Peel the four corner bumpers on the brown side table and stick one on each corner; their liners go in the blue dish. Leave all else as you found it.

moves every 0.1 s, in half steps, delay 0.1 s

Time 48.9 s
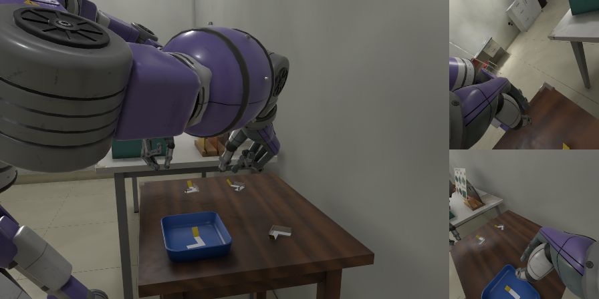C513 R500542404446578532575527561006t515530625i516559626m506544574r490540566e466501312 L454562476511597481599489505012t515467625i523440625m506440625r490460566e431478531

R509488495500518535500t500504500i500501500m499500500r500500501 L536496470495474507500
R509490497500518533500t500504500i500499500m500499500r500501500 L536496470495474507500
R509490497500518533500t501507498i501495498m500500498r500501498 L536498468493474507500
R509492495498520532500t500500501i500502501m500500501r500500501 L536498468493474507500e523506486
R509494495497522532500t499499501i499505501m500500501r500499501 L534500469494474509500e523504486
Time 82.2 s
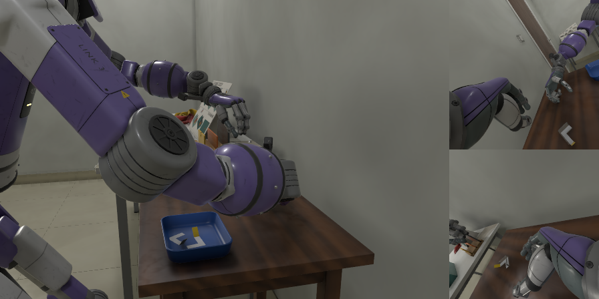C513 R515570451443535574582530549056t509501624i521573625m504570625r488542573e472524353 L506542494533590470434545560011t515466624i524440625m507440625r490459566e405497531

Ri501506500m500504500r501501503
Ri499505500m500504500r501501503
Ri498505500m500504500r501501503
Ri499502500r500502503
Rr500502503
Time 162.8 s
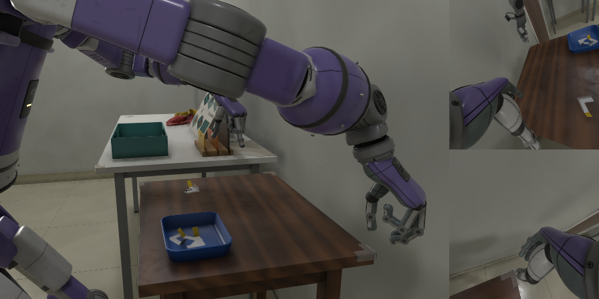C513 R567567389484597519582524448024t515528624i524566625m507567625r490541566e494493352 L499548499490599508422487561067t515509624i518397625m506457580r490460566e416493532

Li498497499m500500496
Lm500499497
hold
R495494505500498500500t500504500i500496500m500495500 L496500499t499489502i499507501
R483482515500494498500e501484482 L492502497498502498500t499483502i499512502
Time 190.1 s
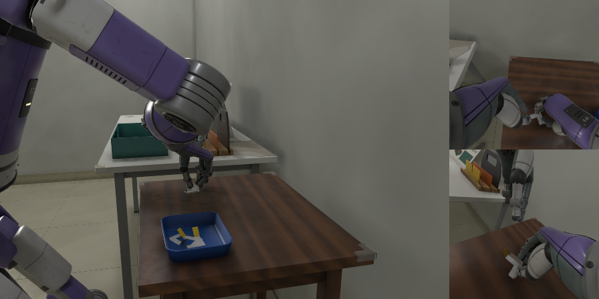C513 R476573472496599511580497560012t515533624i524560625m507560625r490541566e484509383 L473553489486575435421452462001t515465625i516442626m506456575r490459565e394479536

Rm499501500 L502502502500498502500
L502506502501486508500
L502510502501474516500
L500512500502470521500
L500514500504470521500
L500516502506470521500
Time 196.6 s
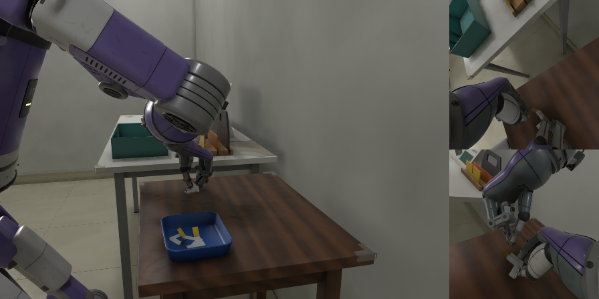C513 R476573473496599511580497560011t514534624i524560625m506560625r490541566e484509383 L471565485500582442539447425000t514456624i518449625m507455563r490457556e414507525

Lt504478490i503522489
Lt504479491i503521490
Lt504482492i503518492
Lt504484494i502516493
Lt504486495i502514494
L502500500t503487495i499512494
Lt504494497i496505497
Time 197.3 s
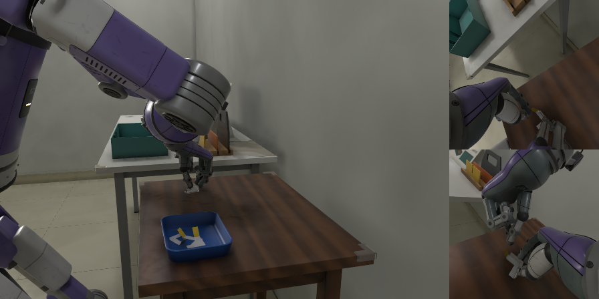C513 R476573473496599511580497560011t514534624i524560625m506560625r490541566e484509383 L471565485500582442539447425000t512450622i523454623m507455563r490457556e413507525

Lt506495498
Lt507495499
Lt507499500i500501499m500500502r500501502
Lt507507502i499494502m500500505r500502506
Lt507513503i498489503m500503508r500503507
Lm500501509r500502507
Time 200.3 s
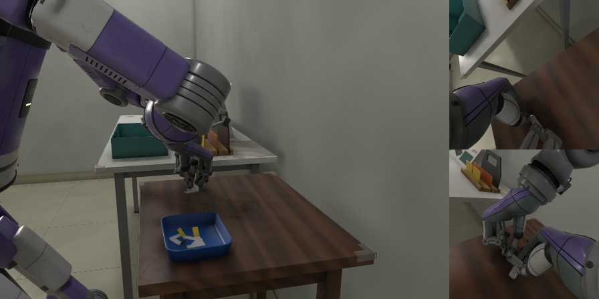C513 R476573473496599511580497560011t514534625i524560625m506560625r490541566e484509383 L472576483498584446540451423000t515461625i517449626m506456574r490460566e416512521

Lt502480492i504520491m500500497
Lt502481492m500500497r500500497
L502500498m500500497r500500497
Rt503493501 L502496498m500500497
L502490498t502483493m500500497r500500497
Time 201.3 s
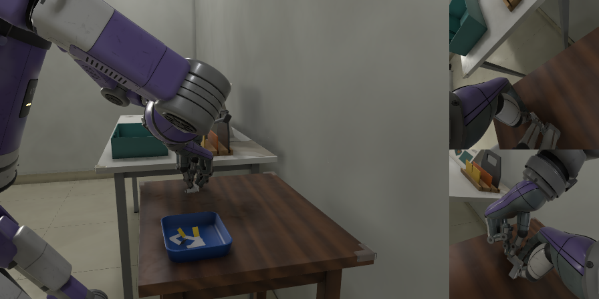C513 R476573472496599511580497560012t514532624i524559625m506560625r490541566e484509383 L472573482498584446541451423000t516460624i517449626m507456566r490459558e417512521

Ri500502501 L505490495492500497500m500499498r500499499
Ri500503502 L505492497
Rt505497502i500504502
R492528497498500502500
Rt506498501i501505502
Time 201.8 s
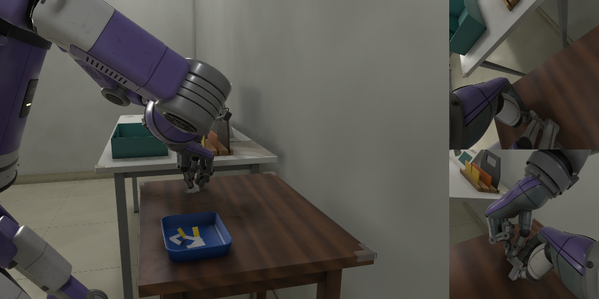C513 R477573473497599511580496560013t513531624i523557624m506560625r490541566e484509383 L473572481499583444540449424000t516459624i516447626m507455563r490458556e417512521

R494528497t506498501i501506502
Lt500481492i505527488r500499499
Rt506498501i501506502 L502498500t501479491i506529486
Rt506498501i501507502 L499500504
Rt506498501 L496500510
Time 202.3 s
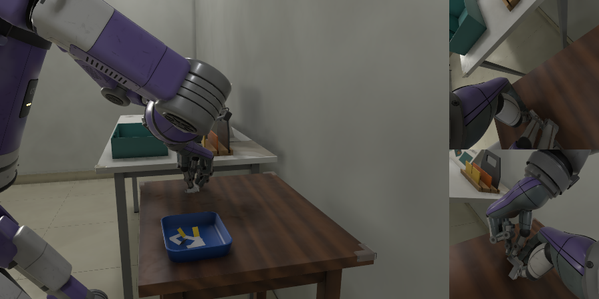C513 R477573473496599511580496560012t513532625i523558625m506560625r490541566e484509383 L473572481499583444540449424000t516459624i516447626m507455563r490457556e417512521

Rt505497501i500498499 L493504515t501478490
hold
Ri500496499m501500500 L498500510
hold
Rt503496502 L501498508
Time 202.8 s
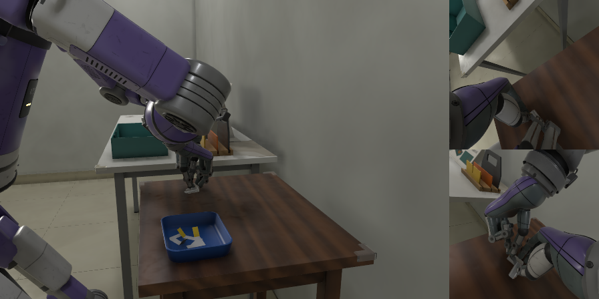C513 R476573473496599511580497560012t516534624i524561626m506561625r490541566e484509383 L472573482499582443540448424000t516460624i517450625m507455563r490457556e415511521

hold
Rt502496502 L501494504498500498500e501490508
Rt502495501 L504490503496500497500
Rt502495501 L503484505496500497500
Rm499500500 L503480505496500497500
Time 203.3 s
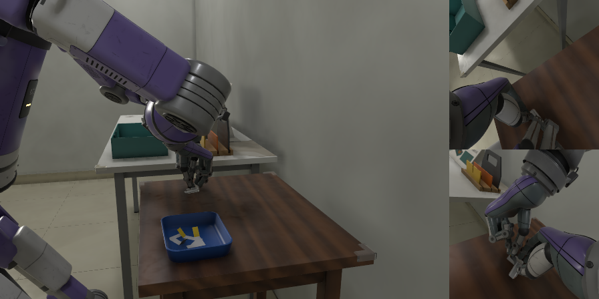C513 R476573473495599511580497560011t516535624i524560626m507561625r490541566e484509383 L472572481500582442539447425000t516460624i517450625m507455563r490457556e415511522

Rt502495502
hold
Rt502495501i499501500
Lt499476489
Rt502495501 Lt500474487i506528485
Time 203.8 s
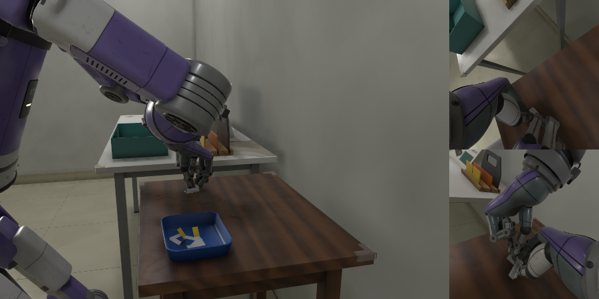C513 R476573473496599511580497560011t515534625i524559625m506561625r490541566e484509383 L472570481500581441539446425000t516460624i517450625m507455563r490457556e415510523

Lt500472486i506530483
Ri500502501 Lt500471486
hold
hold
Ri500502501
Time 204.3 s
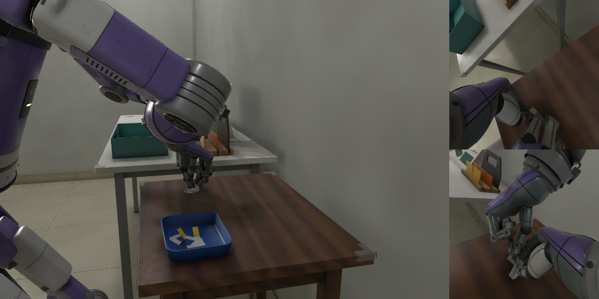C513 R476573473496599511580497560011t515533624i523559625m506561625r490541566e484509383 L472570481500581441539446425000t516460624i517450625m507455563r490457556e415510523

L501492508
Ri501503501 L501490508
L503490509
L503488509
Rt502495502 L503488509
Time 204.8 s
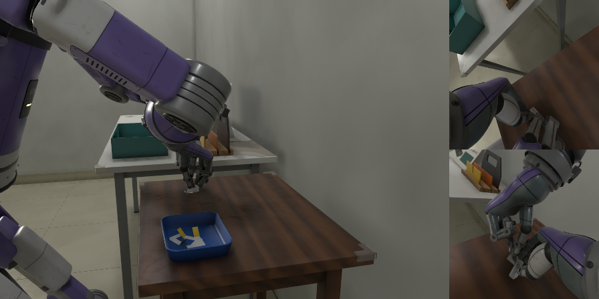C513 R476573473496599511580497560011t515534624i524559625m506561625r490541566e484509383 L472570481500581441539446426000t516460624i517450625m507455563r490457556e415510523

L503488509
hold
hold
L500494512
Ri500504500 L499498516
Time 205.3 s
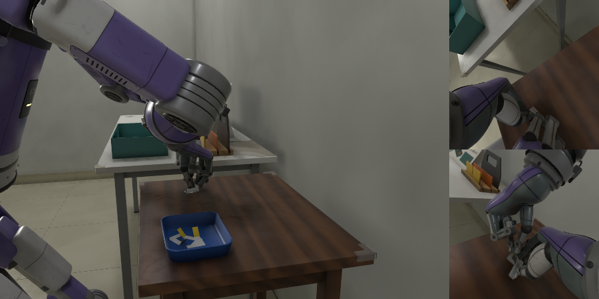C513 R476573473496599511580497560011t515534624i524559625m506561625r490541566e484509383 L472569481500581441539446425000t516460624i517450625m507455563r490457556e415510523

L497500520
L497502520
Ri500503501 L497504520
Rt502493501 L497504520
Ri500500501 L497502518t500472486i506528484
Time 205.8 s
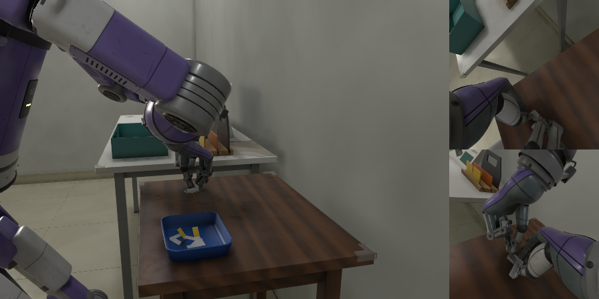C513 R476573473495599511580497560012t515535624i524562625m506561625r490541566e484509383 L471571483500581441539445426000t515460624i517451625m507455563r490457556e413509524

Rt501493502i500497500
hold
hold
hold
L503498509
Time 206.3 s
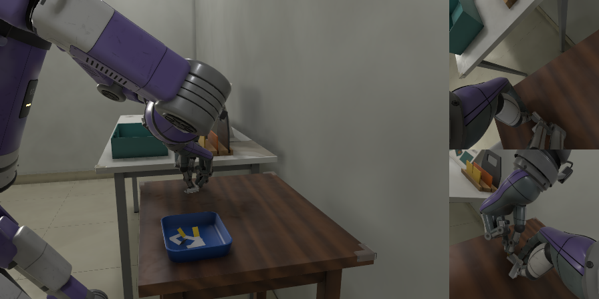C513 R476573473495599511580497560011t515534624i524561626m506560625r490541566e484509383 L471572483501581441538445426000t515461624i517452625m507455563r490457556e413509524

L504500503
Ri500499499 L504502501
hold
Rt500492502 L502502502
hold
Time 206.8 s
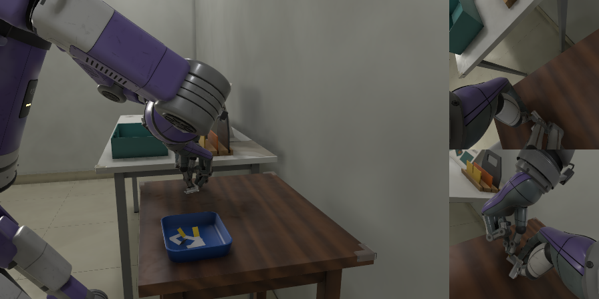C513 R476573473495599511580497560010t516535624i524560625m506560625r490541566e484509383 L471572483501581441539445426000t515460624i517451625m507455563r490457556e413510523

Rt499492501
hold
Rt499491501 Lt501478490i504521489
Rt499492502 Lt500492497i501507497
L502502500t500501500i500499500
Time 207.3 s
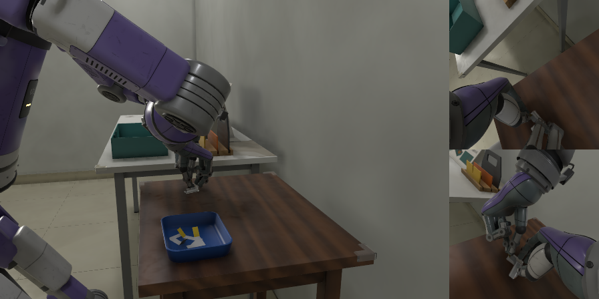C513 R476573473496599511580497560011t516534623i524560625m506560625r490541566e484509383 L471572483501581441539445426000t515460624i517451625m507455563r490457556e413510523

Rm501500501 Lt500502500
Rt498492503 Lt500502500i500499500
Lt500502500i500499500
Rm500501501 Lt500503500i500498500
Lt500502500
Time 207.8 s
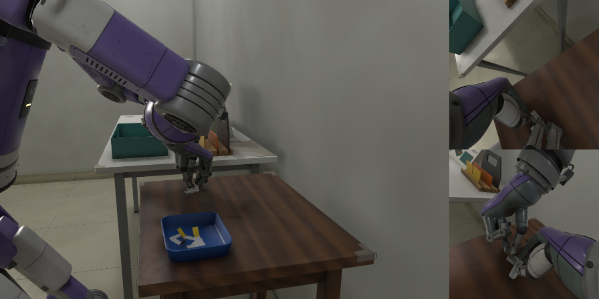C513 R476573473496599511580497560011t516534624i524560625m507560625r490541566e484509383 L471572483501581441539445426000t514463624i517448625m507455563r490457556e413510523

Lt500501500i499497500m500500502r500501502
Lt500499500i499496500m500499504r500501505
Lm500500505r500501505
Rt498490501 L502502500t501499500m500501507r500501505
L504506499r500501505
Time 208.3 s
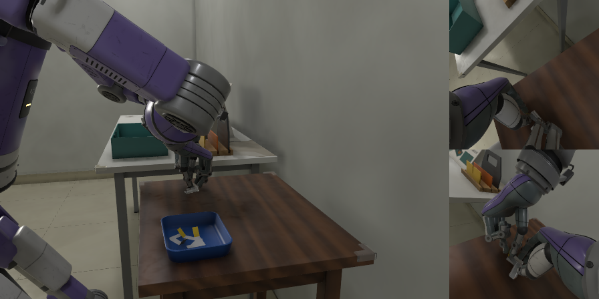C513 R476573473496599511580497560010t515535624i524560625m506560625r490541566e484509383 L471572483501581441539445426000t514464624i516444625m507455567r490458560e413510523

L504508499i500499500m500500502r500501504
L502508498m500500502r500501503
L502508498
Rm500503501 L502506498
L502504498m500500501
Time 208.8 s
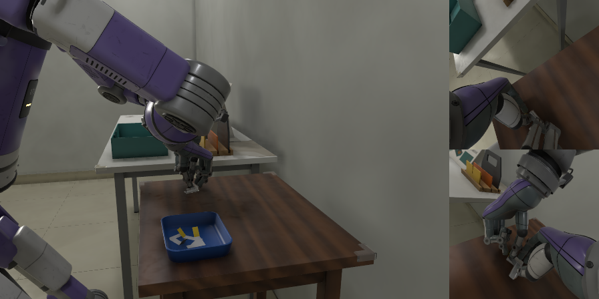C513 R476573473496599511580497560011t515533624i524560625m506559625r490541566e484509383 L472574482501581441539445426000t515464624i516443625m507456573r490459565e414511522

Lm500500501
Rt498491503
hold
Rm500503501
Rt498491502
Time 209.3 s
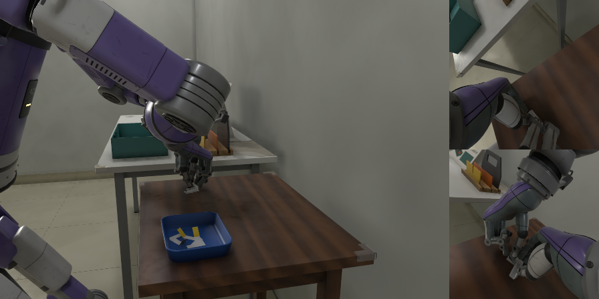C513 R476573473496599511580497560011t515534624i524560625m506560625r490541566e484509383 L472574482501581441539445426000t515464624i516443625m507456574r490460566e414511522

Lt500498500i500502500
R501528494t498490502m500499500 Lt500496500i500504500
L504500501t500496500
R501530494 Lt500496500i501504500
R501532494m500499500
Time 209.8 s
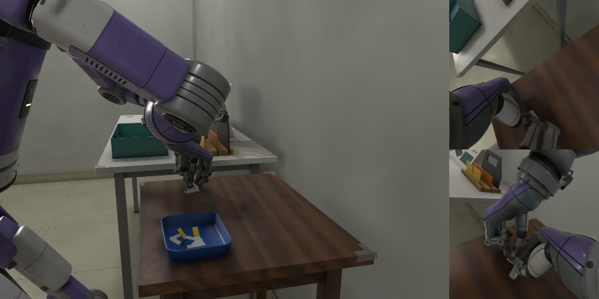C513 R476573473495599511580497560011t515534624i524560625m506562626r490541566e484509383 L472574482501581441539445426000t515461624i516446625m507456574r490460566e414511522

Rt498490502 L502502502t501488495i502512495m500501499r500500499
Lt503476489i505524488m500500497r500500497
Lt504468482i506531481
Rm500499499 Lm500500497r500500497
Lm500500497r500500497
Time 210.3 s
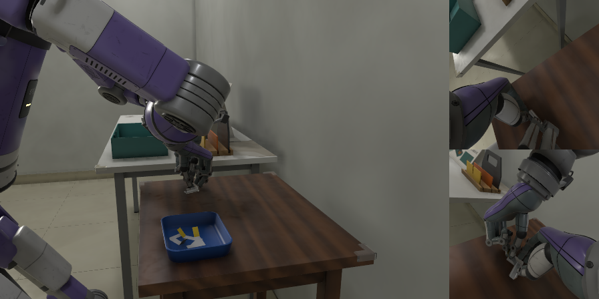C513 R476573473495599511580497560011t515534624i524560625m506561626r490541566e484509383 L472574482501581441539445426000t515458624i517449625m507456571r490459563e414511522

Li506530482m500500497
Rm500499500 Lm500500497r500500497
Rt498489502
Lt504470484m500500497r500499497
hold
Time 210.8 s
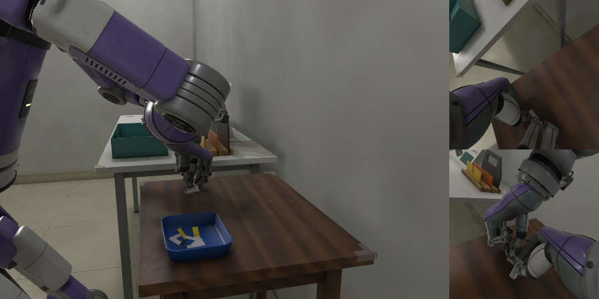C513 R476573473495599511580497560011t515534624i524560625m506560625r490541566e484509383 L472575482501581441539446426000t515457623i517449625m507456567r490459559e414511522

Lm500500497
Rm500501500 Lm500499498r500499499
L502500502498500500500
L504496499494500497500
L505492495490500496500
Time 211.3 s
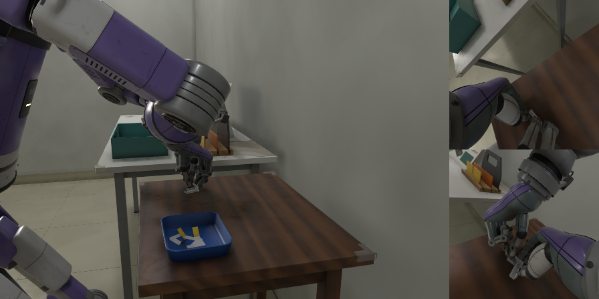C513 R476573473495599511580497560011t515534624i524560625m506560625r490541566e484509383 L472574482501581441539445426000t515457623i517449625m507455563r490458557e414511522

L505488493490500496500
L505486495492500497500
L498480502
L493474507
Ri500501501 L495478507
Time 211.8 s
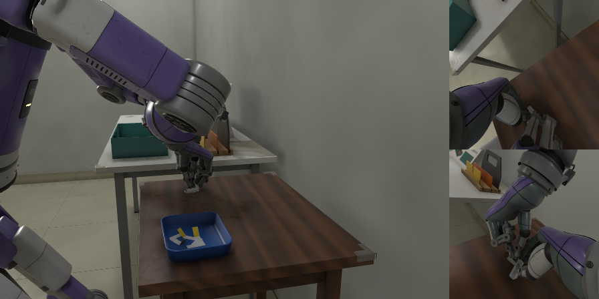C513 R476573473495599511580497560012t514533624i524559625m506561625r490541566e484509383 L473572480503577436537440429000t517458624i517448625m507455563r490458556e413510523

Rt500491502
Rt501492502i500503502 L501490506
Ri500504502
Rt502493502
Ri500505502 L499494504
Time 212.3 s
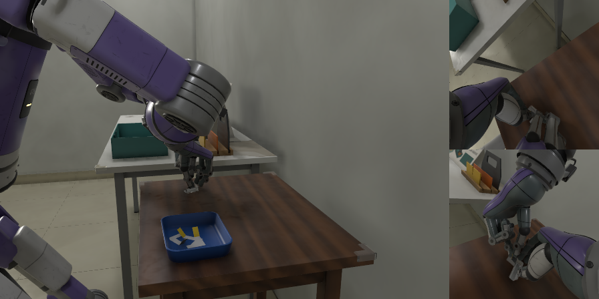C513 R476573473496599512580496560012t513532625i524558625m506561625r490541566e484509383 L472570480503577436537440429000t519458624i517448625m507455563r490458556e412509524

Rt502493502 L496496501
Ri500505501 L492496501
Rt503493501i500506501 L490494498
hold
Rt504493502
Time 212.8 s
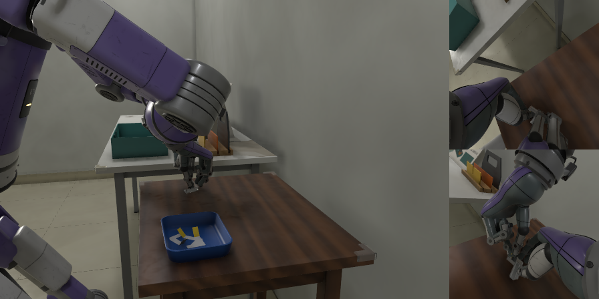C513 R476573473496599511580497560013t512533624i523562626m506561625r490541566e484509383 L471570480503577436537440429000t520458624i517449625m507455563r490458556e411509524

Ri500498500 Lt500468482m500500499r499499499
Rt504494502i500496499
R498524498 Lt500471484i506527484
R498516498i500496499 Lt499475487i505524487
R499506496t505494502e500498500 Lt499477489i504521489
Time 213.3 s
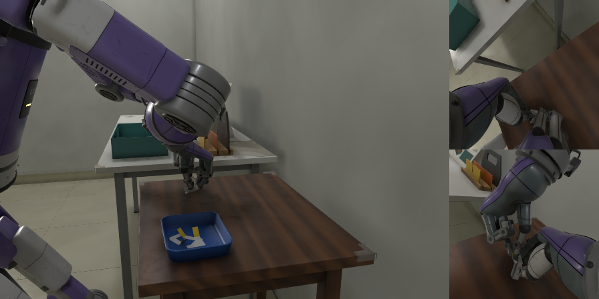C513 R476574473496599510580497560014t513533624i524563626m506561625r490541566e484509383 L471569479503577436537439429000t519458624i517449624m507455563r489457555e411509524

R501492496t505495502i500496499e507492497 L497502504t499479491i504519491
R503480494e509490493 L497502504t498481492i503517492
R510476490t501499500i499497499e510488488 L497504504504494503500t499482492
R515478484t498504499e513484482 L495508505507486505500t499483493i503516493
R517486483t497505498i499500500 L492512509511480508500
